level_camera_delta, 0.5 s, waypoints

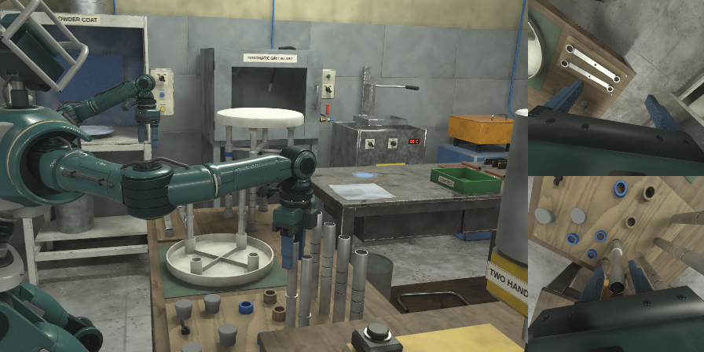R 71 415 924, 0 100 0, 50 0 86, 44. L -412 314 1681, 0 100 0, -59 0 81, 110. Base. Camera 607, 1 25 97, 100 -2 0

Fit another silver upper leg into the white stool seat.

R499505502500500500460 L500500500
